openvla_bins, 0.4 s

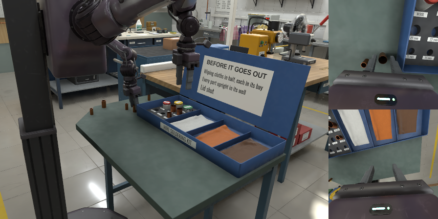R 73 -96 988, -4 93 38, 49 34 -80, 53. L -160 -19 1440, 11 88 46, 60 31 -74, 38. Base. Camera 562, 3 -93 -37

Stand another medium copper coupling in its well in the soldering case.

128 128 128 128 128 128 123 128 128 128 128 128 128 77 128 128 128
